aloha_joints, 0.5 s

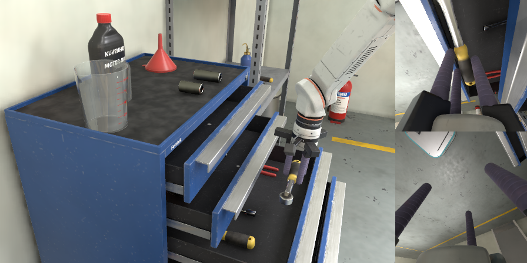R joints 135 16 81 101 99 106 -133, 430 70 1213, 0 0 -100, 0 100 0, 116. L joints 119 13 -26 91 36 -36 -41, 562 525 794, 0 5 -100, 5 100 5, 39. Torso joints 744. Camera -294 454 1329, 82 36 -45, 41 -91 2
[2.084, 0.228, -0.452, 1.581, 0.637, -0.628, -0.716, 0.34, 2.349, 0.280, 1.413, 1.757, 1.731, 1.845, -2.328, 1.00, 0.744]

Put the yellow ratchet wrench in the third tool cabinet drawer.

[2.019, 0.248, -0.428, 1.544, 0.646, -0.594, -0.745, 0.26, 2.349, 0.280, 1.413, 1.759, 1.731, 1.844, -2.327, 1.00, 0.744]
